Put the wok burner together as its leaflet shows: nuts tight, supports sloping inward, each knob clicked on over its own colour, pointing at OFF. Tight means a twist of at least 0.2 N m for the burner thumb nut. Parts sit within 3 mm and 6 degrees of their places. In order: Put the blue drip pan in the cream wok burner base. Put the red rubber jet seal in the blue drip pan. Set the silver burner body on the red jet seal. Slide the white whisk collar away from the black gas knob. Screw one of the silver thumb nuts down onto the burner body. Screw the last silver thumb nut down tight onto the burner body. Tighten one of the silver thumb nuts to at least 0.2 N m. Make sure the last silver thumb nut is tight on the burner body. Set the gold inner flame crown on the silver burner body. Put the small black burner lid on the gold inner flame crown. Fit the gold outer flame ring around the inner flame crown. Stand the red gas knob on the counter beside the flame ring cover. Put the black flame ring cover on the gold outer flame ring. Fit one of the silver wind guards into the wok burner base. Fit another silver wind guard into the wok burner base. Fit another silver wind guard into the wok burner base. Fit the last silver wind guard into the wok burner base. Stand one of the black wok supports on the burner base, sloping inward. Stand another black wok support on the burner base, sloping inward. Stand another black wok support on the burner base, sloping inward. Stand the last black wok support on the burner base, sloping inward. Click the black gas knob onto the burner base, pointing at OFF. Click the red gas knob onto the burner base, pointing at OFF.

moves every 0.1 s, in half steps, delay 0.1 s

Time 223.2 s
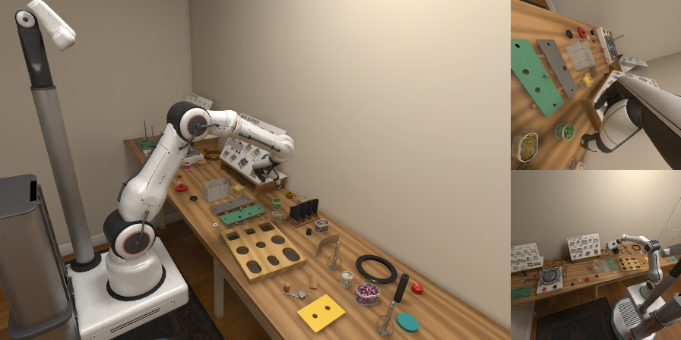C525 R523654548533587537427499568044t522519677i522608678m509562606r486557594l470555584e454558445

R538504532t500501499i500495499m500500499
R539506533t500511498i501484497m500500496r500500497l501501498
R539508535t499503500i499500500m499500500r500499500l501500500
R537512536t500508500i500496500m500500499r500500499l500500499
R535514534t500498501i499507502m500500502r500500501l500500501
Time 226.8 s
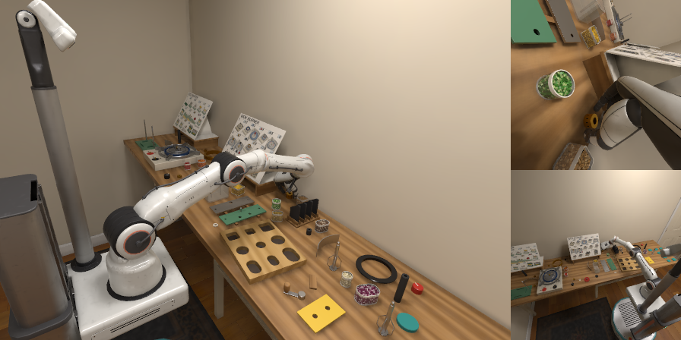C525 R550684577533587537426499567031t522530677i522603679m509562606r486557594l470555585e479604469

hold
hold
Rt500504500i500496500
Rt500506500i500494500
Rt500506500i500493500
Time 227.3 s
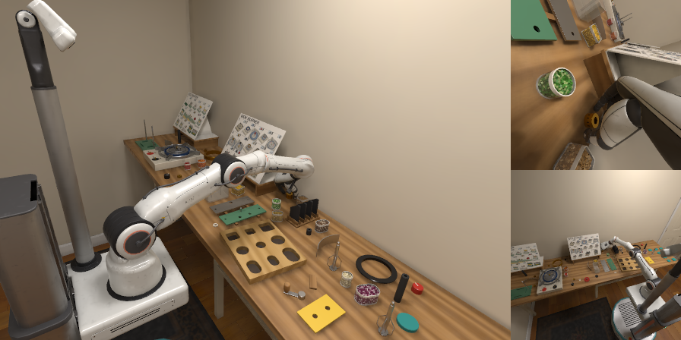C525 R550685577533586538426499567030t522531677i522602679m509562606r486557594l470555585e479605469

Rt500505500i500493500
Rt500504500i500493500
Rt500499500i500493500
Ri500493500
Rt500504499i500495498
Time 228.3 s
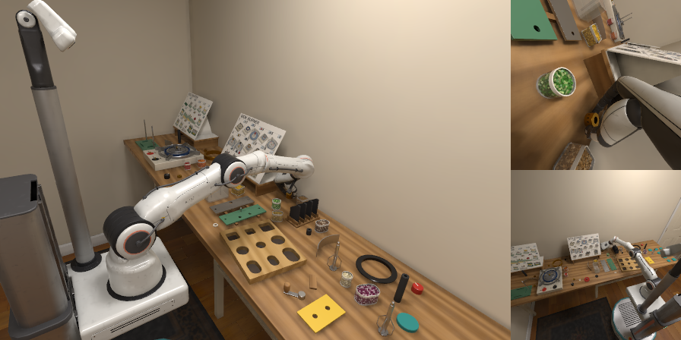C525 R551685577533586537426499567015t522539677i522589678m509562601r486557590l470556581e479605469

Ri503483495m500500496r500501496l501501497
Rm500500496r500501496l500501497
R495494497m500500496r500501496l500501497
R488478490m500500496r500501496l500501497
R480456481m500501496r499501497l500501497
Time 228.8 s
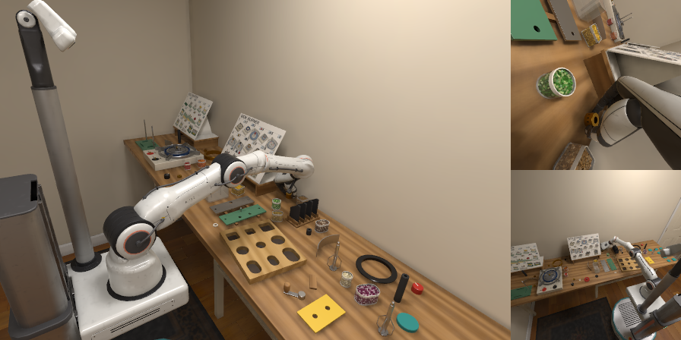C525 R550685577533586538426499567015t522539677i522589678m509562594r486558584l470558576e479604469

R474440472
R473432466498500500500m500502498r499502498
R474428458
R474426450
R463428446
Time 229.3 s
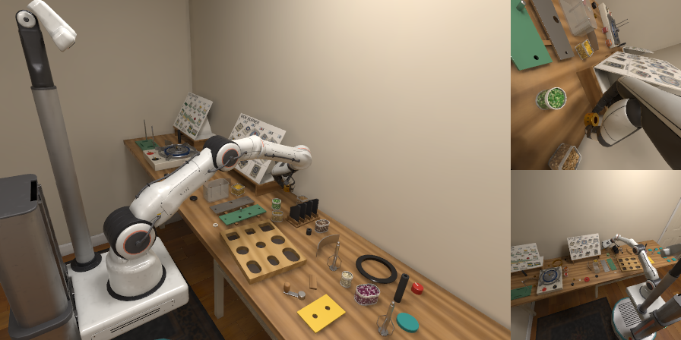C525 R545669569534586538426500568016t522539677i522589678m509564589r485560580l469559573e473585462

R447434447
R429448448
R418462450498502502500
R408472454496506503500
R405476461496514503500
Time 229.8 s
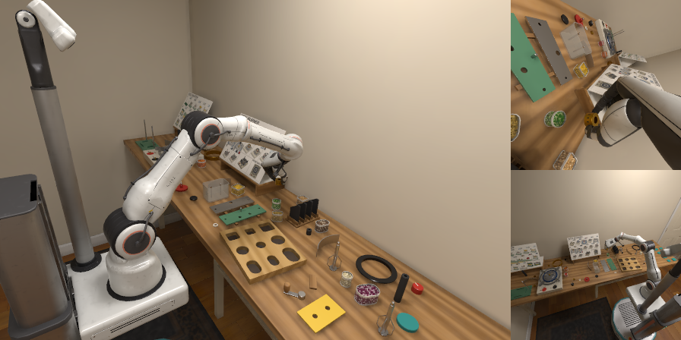C525 R530654555535586538427499568017t522539677i522589678m509564589r485560580l469559573e458563450

R420484476498524502500
R439490489498532500500
R459494499498534500500
R471496507498536500500
R476498511498536500500
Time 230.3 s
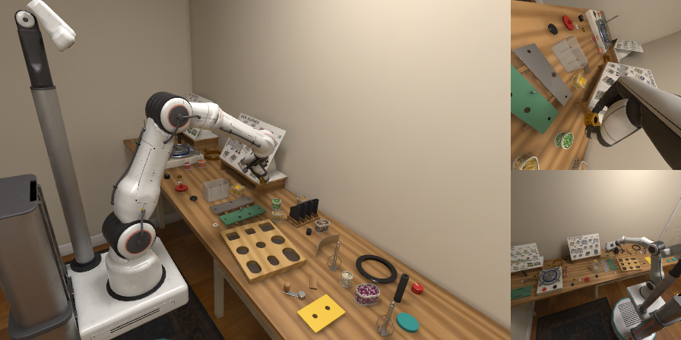C525 R513650548542586528445500584017t522539677i522589678m509564589r485560580l469559573e440550439

R476498511500536500500
R477498508500534498500
R479498508500530498500
R481496508500526498500
R485496507500522498500
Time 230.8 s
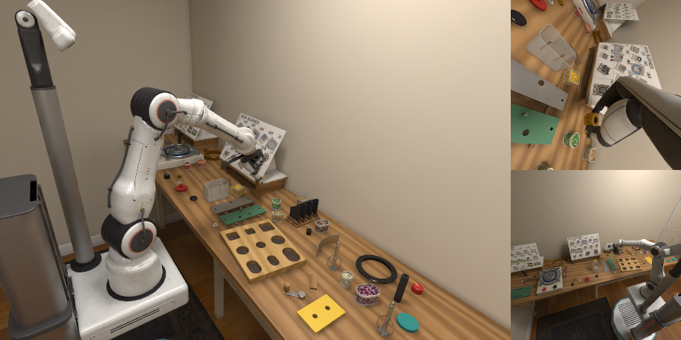C525 R508650550548587512476500597017t522539677i522589678m509564589r485560580l469559573e432547437

R485496507502518498500
R485498507500518498500
R487498506500518500500
R487498506500518500500
R487498505500518498500
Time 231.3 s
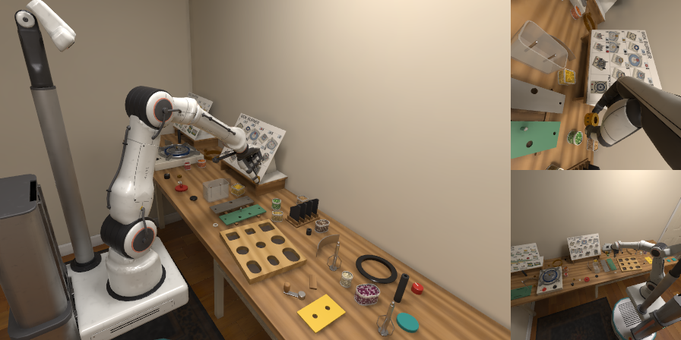C525 R505650551550587503495500600017t522539677i522589678m509564589r485560580l469559573e429547438

R487498505500518498500
R487498506500520500500
R485498507500524500500
R483498509500526498500
R481498510500530498500
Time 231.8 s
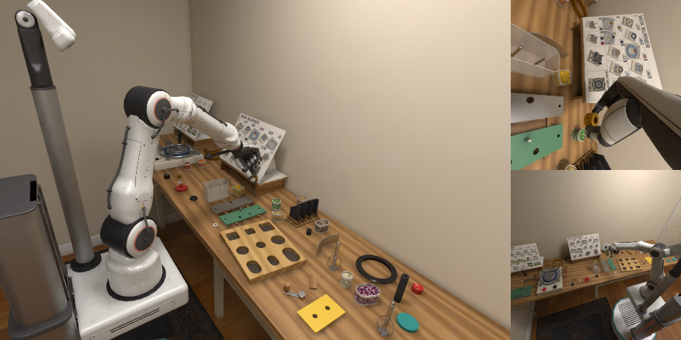C525 R502650552549587493513500599017t522539677i522589678m509564589r485560580l469559573e427547440

R480498512500534498500
R480498512500538498500
R479498510500538498500
R479500508498538498500
R479500510498538498500
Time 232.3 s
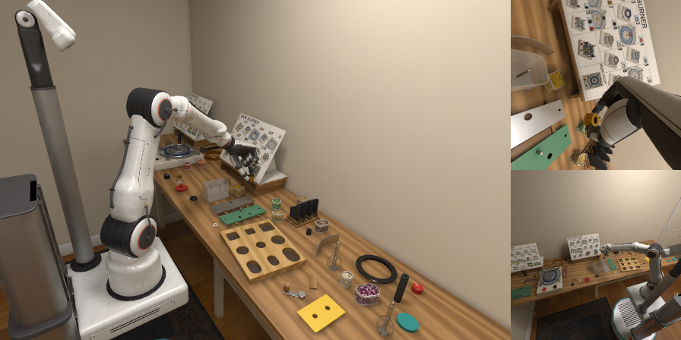C525 R497650554545587479544499590017t522539677i522589678m509564589r485560580l469559573e426549447

R479500510498536498500
R478502510498536498500
R479502510498536500500
R481500510498536500500
R485500507498530498500
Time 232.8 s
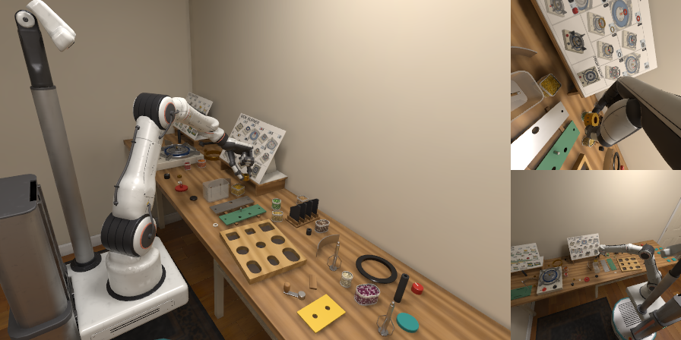C525 R492650556535587465572499569017t521539677i522589678m509564589r485560580l469559573e425555458

R487500506498522498500
R491500504498512500500t502518495r500501499
hold
hold
hold
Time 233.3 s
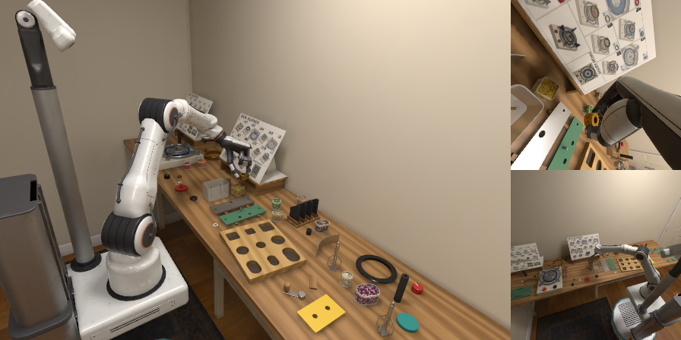C525 R490649557528587459583500556016t522539677i522589678m509564589r486561580l469559572e425559465

hold
B500502500
B499507500
B499514500
B498521500
B498529500
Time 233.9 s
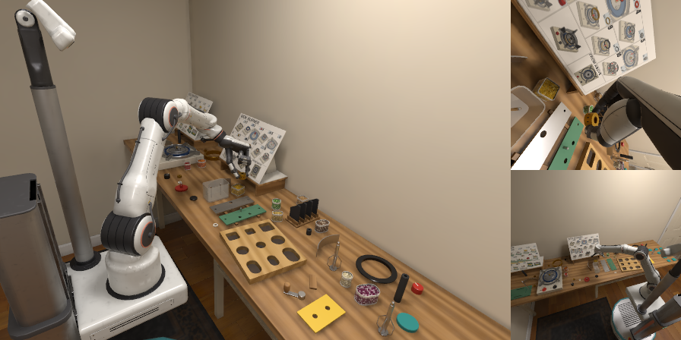C525 R489649558528587459583500556016t522539677i522589678m509564589r486561579l469559572e424559467

B497535502
B496540502
B496542501
B497545500
B496550500
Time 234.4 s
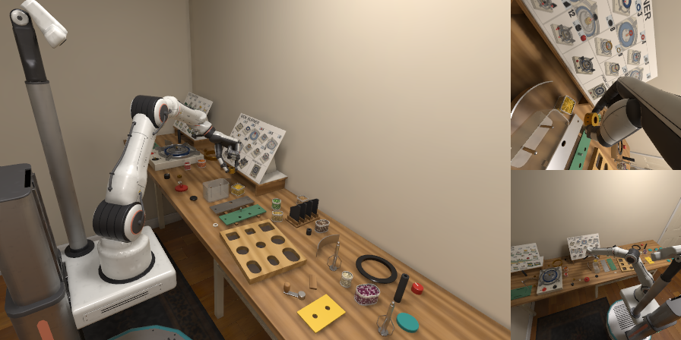C525 R473650576528586458583500556016t522539677i522589678m509564589r486561579l469559572e410562486

B495554500
B495560500
B495564500
B495567500
B494570500
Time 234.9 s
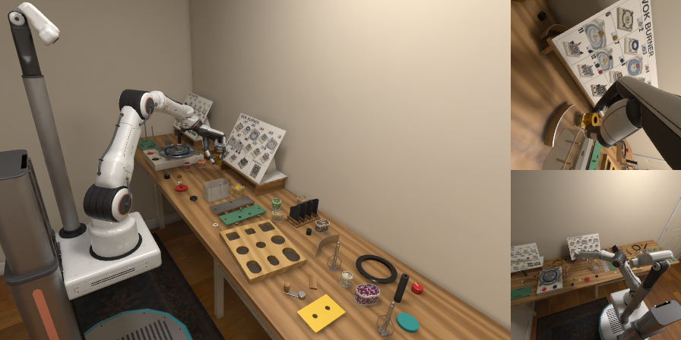C525 R453650601528586458583500556016t522539677i522589678m509564589r486561579l469559572e390562510

B494571500
B494573500
B494573500
B494572500
B495577499
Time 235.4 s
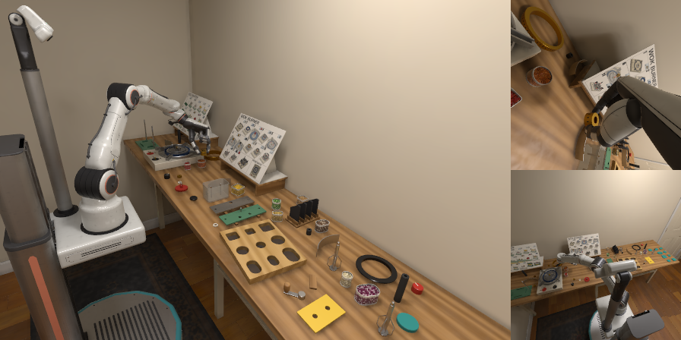C525 R427650633529586457583500556016t522539677i522589678m509564589r486561579l469559572e366562539

B494574500
B495568500
B495564500
B495561500
B495557500
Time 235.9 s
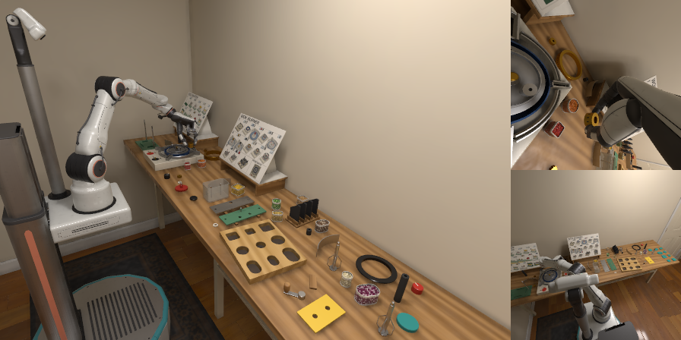C525 R404650661528586458583500556016t522539677i522589678m509564589r486561579l469559572e342560567

B495554500
B496550500
B496545500
B497540500
B497534500
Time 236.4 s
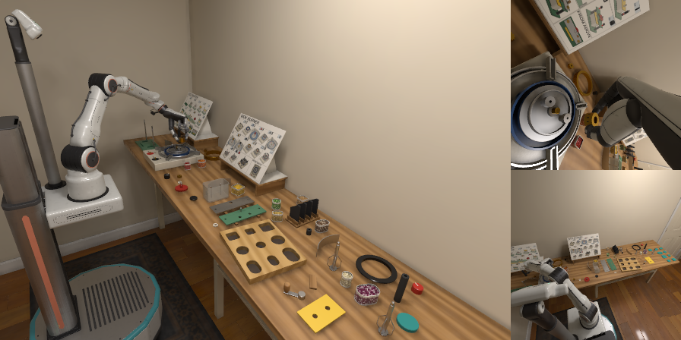C525 R386650683528586458583500556016t522539677i522589678m509564589r486561579l469559572e323560589

B498529500
B498523500
B499517500
B499510500
hold
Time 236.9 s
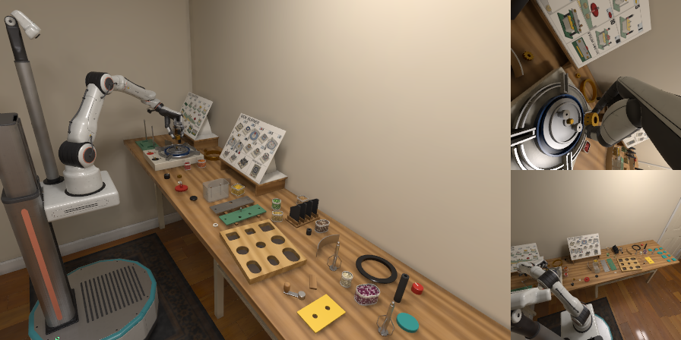C525 R378650693528586458583500556016t522539677i522589678m509564589r486561579l469559572e314560600

hold
hold
hold
R498504498
R497522493
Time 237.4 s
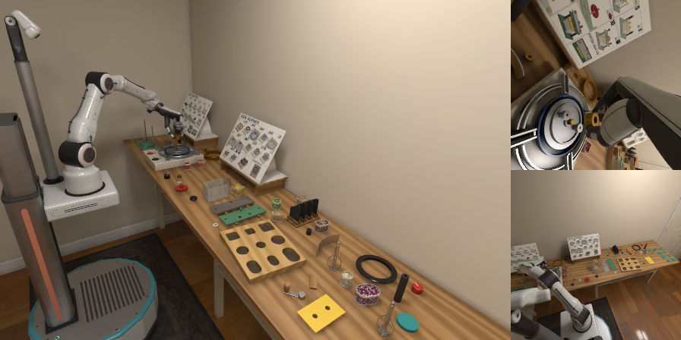C525 R377650693528586458583500556016t522539677i522589678m509564589r486561579l469559572e313560601

R496542491500498500500
R496548491502498500500
R496542491502498500500t501518495i502484495
R499524492
hold
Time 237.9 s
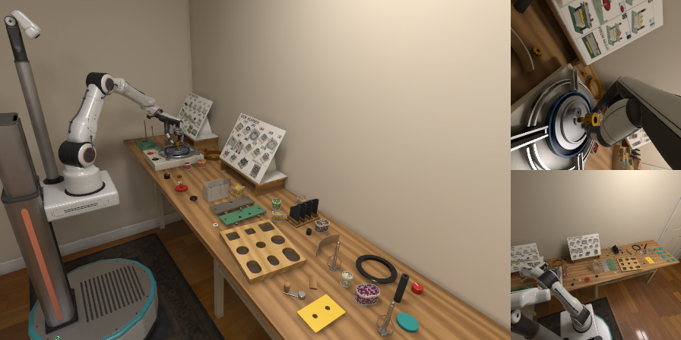C525 R377660691529586459582499557016t522539676i522589678m509564589r486561579l469559572e313561602

hold
hold
hold
hold
R501500496
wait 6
R500502498
R498506498498500500500
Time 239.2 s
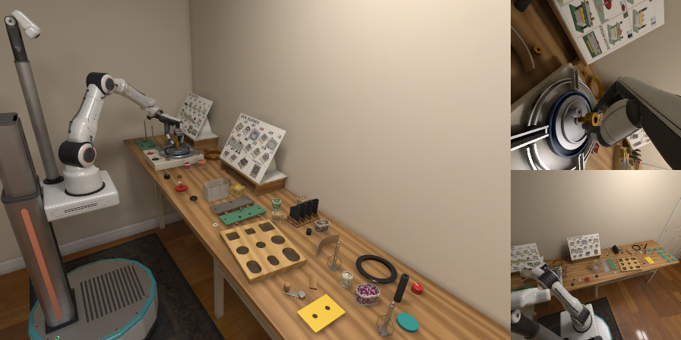C525 R377660691529587459582499557016t522540676i522590678m509564589r486561579l469559572e314561602

R494510499
R494512499498500502500
R496510499t500518495
R500510498
R500510498
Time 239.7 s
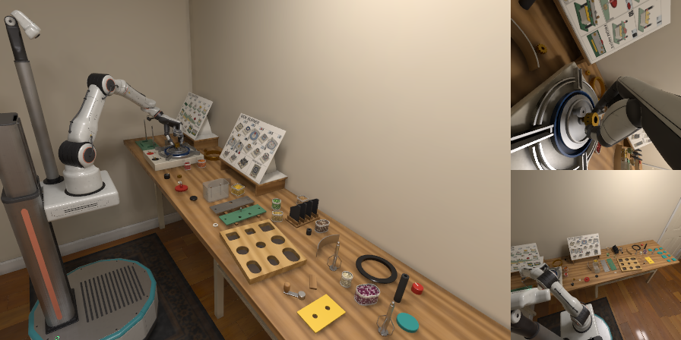C525 R376663691528586458582501557016t522540676i522590678m509564589r486561579l469559572e314562604

R500510498
R500510498
R500512498
R500510498
R499506496
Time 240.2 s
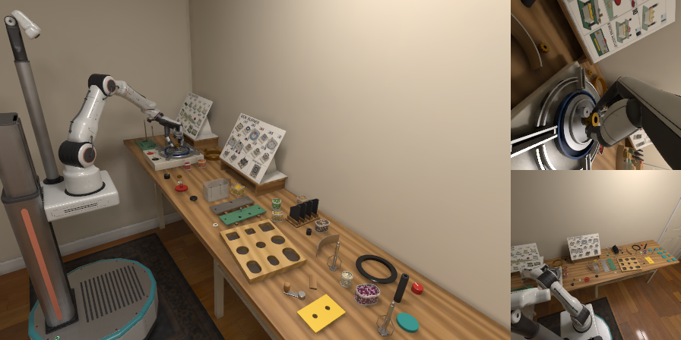C525 R376666692528586458582501557016t521540676i522590678m509564589r486561579l469559572e314563605

hold
hold
Rt500509498i501492498
R501500496t500499500i500499500
R501498496i500501500
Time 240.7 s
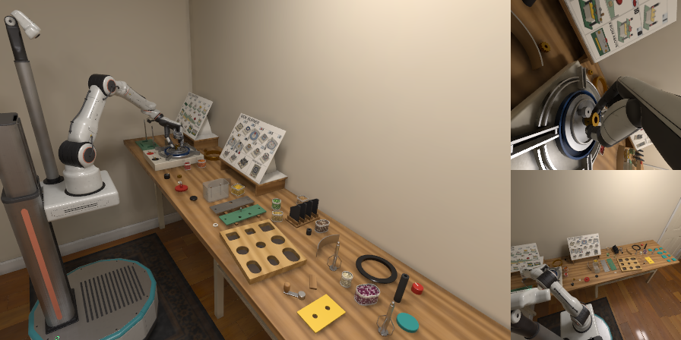C525 R376666692528586458582501557016t521540676i522590678m509564589r486561579l469559572e314563605

R500498498t500499500i500501500
R500496498t500499500i500502500
R499492496t500498500i500502500
R501472496t500492500i500509500m500497504r500500504l500500503
R499454496t500493500m500499505r500499506l500499505
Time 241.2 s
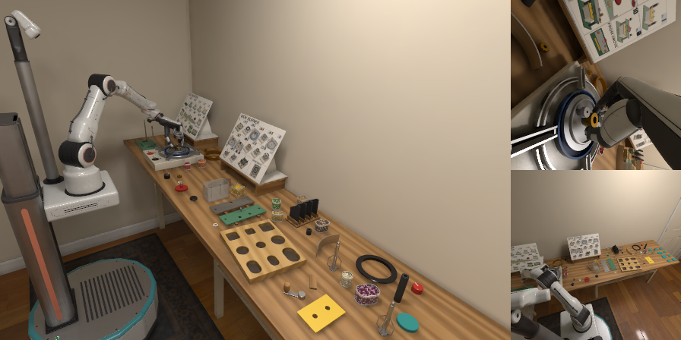C525 R376665691528586458582501557021t521537677i522593678m509564589r486561579l469559572e314563605

R498446498t500497500m500497511r500495507l501496506
R498452498m499499510r500498507l501497506
R498472498m499500509r500501505l500500504
Rm500500503r500501505l500501504
Rt500501500m500501503
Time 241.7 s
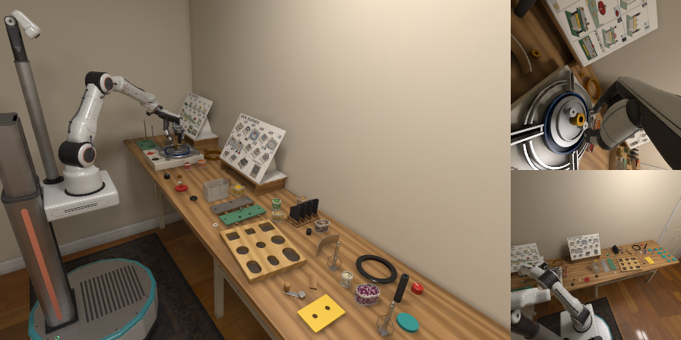C525 R376654691528586458582501557029t521531677i522602678m509561603r486558590l469556581e313560601

hold
R501500494500502500500r500499501l501499501
R511502472504510499500r500499501
R521502447506520501500l501499501
R530502423508528501500
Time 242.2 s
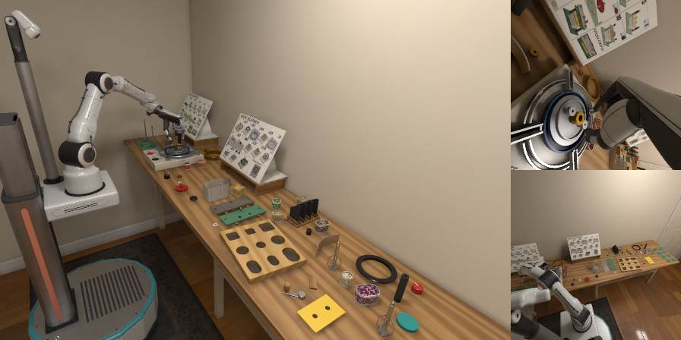C525 R377654689527587458584500554029t521532677i522602678m509562605r486557593l470556584e313559600

R536500408510534500500
R539500401511536502500
R541498403511536502500
R541498403508538501500
R539498405508538501500
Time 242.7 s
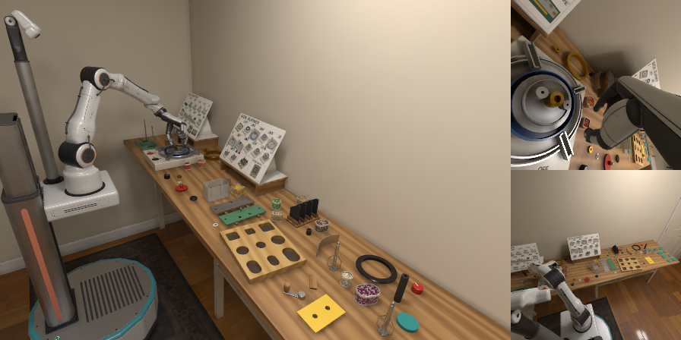C525 R386654666513591461596498526029t521532677i522602678m509562605r486557594l470555585e316553589

R539498405508536501500
R541498401508536501500
R537498404508536501500
R537498404508538499500
R539498401507538497500
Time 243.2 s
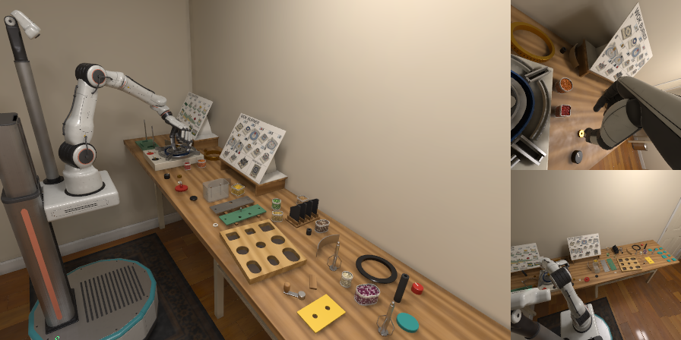C525 R396654641499595469600498492029t521532677i522602678m509562605r486557594l470555585e317548577

R539506403507536497500
R541510403507536497500
R541510403507536495500
R539510401507538493500
R537510404504536491500
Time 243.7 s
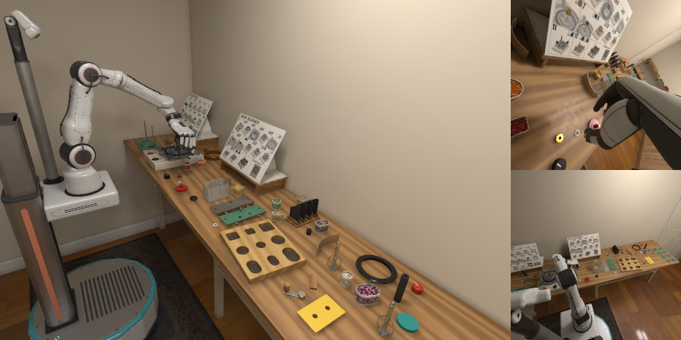C525 R407652615492598480590498457029t521532677i522602678m509562605r486557594l470555585e318546567

R535510404504536491500
R535510404504536491500
R535512402504536491500
R535514402504538491500
R535514404504538491500
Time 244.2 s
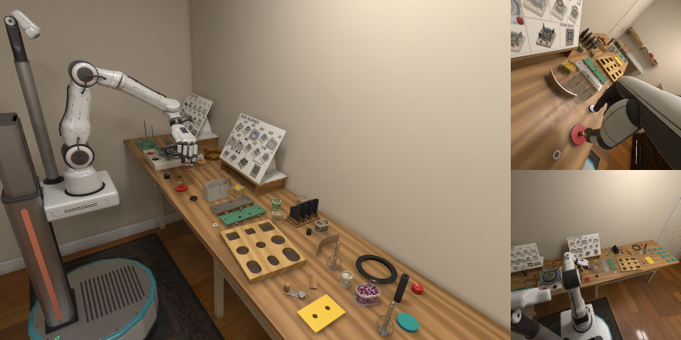C525 R416652590494599489570497429029t521532677i522602678m509562605r486557594l470555585e318545561

R535514406504536491500
R533512406504536491500
R531510413504534491500
R522516433503524493500
R514522455499516496500
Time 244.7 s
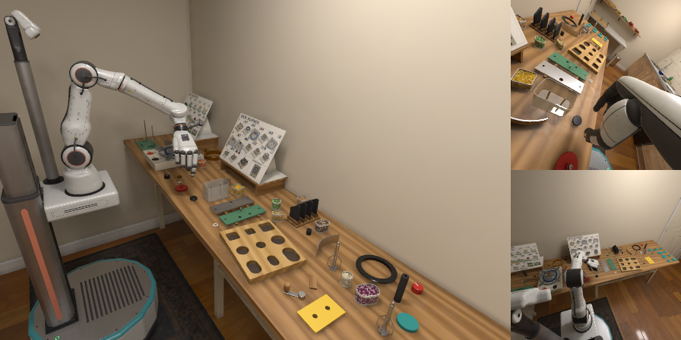C525 R426652565499600498542499409029t521532677i522602678m509562605r486557594l470555585e322545558

R506520479497508496500
hold
hold
R498510500500500500500
hold
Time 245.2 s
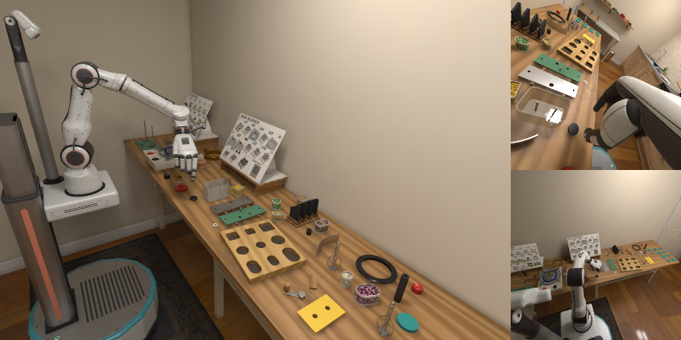C525 R428654559501600498535498406029t521532677i522602678m509562605r486557594l470555585e324545558

hold
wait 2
R500514500
R500518500
R498518500
R498516500
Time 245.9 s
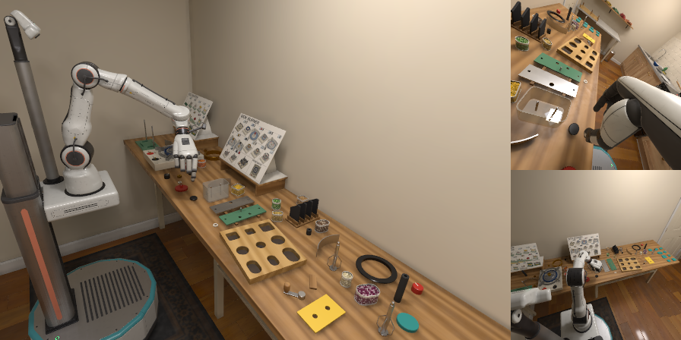C525 R428655559500600498535498406029t521532677i522602678m509562605r486557594l470555585e324546558

hold
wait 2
Rt500499500i499501500
Rt500490502i499512502
Rt500474503i499528502
Rt501466501i500534500
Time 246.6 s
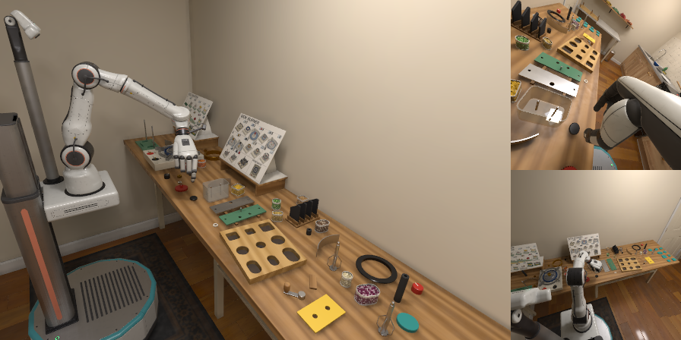C525 R428655560500600498535498406034t521529677i521606679m509562605r486557594l470555585e325546558

Rt501467497i501528497
Rt500478496i501518496
hold
hold
hold
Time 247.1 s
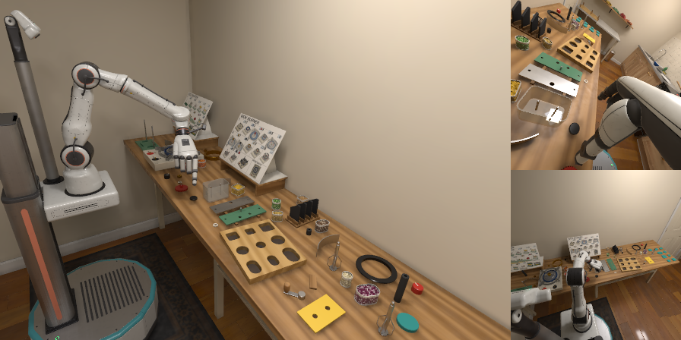C525 R428655560500600498535498406098t521485675i522647677m509562605r486557594l470555585e325546558

R498532500t500507501i500495501
R500556498t500512502i499489502
R499578496t500516501i499489501
R501586492t500512500i500488500
R499590492t500510500i500489500
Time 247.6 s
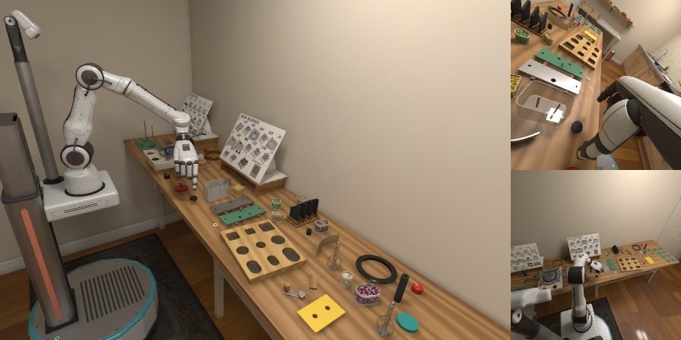C525 R428664559500600498535498406081t521497677i521637678m509562605r486557594l470555585e329547559

R499584494t500511500i500489500
R497566496t500512500i500488500
R495548497t500510500i500489500
R496530499t500508499i500488495
Rt500509493i500488486
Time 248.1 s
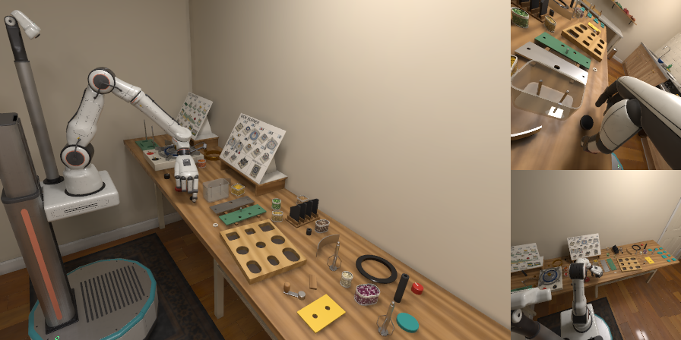C525 R428681558500600498535498406053t521515677i521618678m509562605r486557594l470555585e338551562

Rt500510486i502488480
Rt501507487i501497491
Ri501498493
Rt502506491i501495498
Rt501505493i501497497
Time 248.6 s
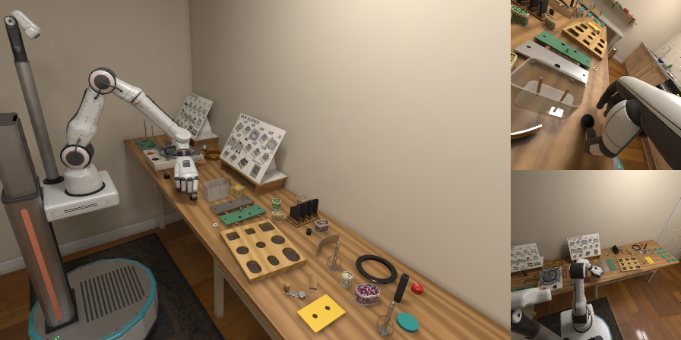C525 R428682558500600498535498406033t522528662i523603660m509562605r486557594l470555585e338551562

Rt502501496i500501499
Rt501498499
hold
Rt499500499
R500512498
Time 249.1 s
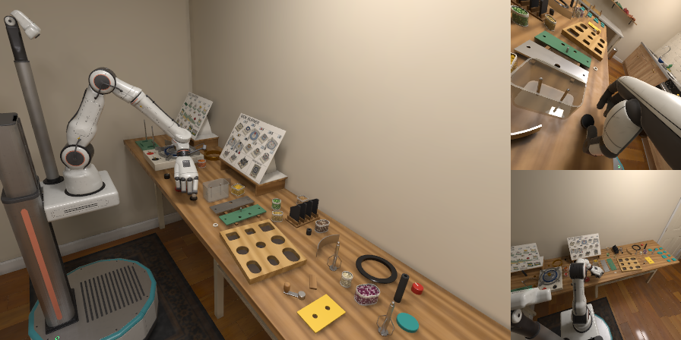C525 R428682558500600498535498406029t524531655i523601657m509562605r486557594l470555585e338551562

R502526502
R505546507
R505556507
R503554504
R500536500500500498500
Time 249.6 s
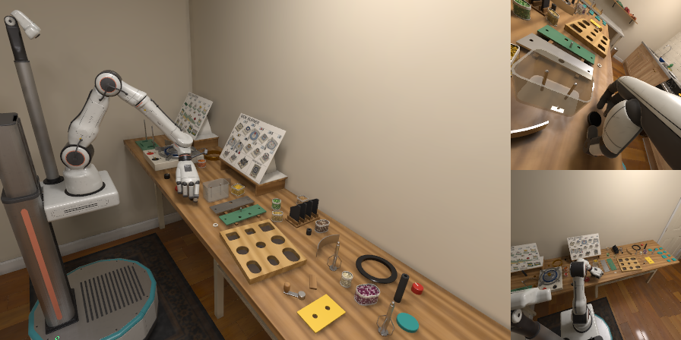C525 R429689559500600498535498406029t524531655i523601657m509562605r486557594l470555585e343554564

R498520500
hold
hold
Rt501507501i501496501
Ri501495501
Rt501506500
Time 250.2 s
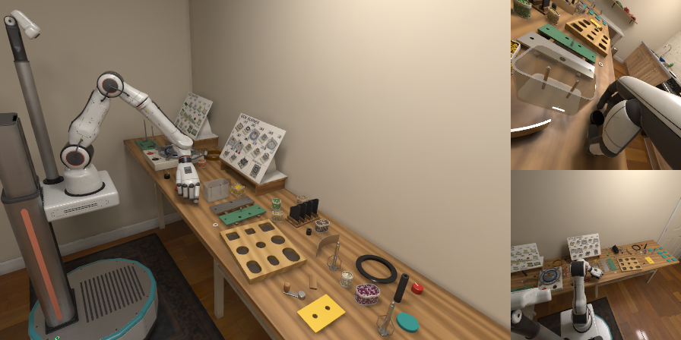C525 R429691560501600498535497406024t524535655i524599656m509562605r486557594l470555585e344555565

Rt500503500i500495500
Ri500495500
Rt500497500i500499500
R496516499t500499500i500499500m500500499r500500499l500500499
R496514499t500502499i500497499m500500495r500500496l501501497
R496504499t500503499l501501496
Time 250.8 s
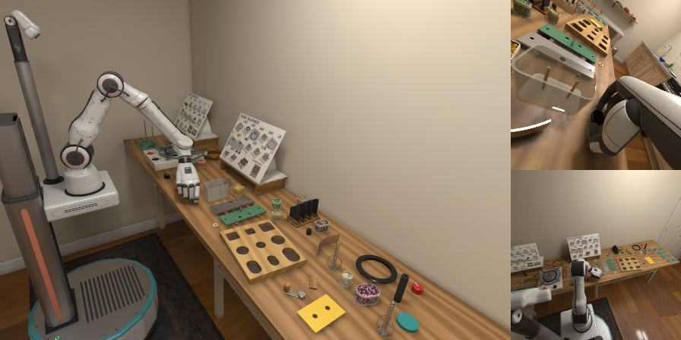C525 R430691559501600498535498406020t524537654i524595656m509562605r486557593l470555584e344555565

R498496498t500504499i500496499m500500495r500500496l501501496
R500490500i500498500m500500496r500500496l501501496
R500492500t500502500i500499500m500500496r500500496
R498500500m500500496r500501497l500501497
Ri500498499
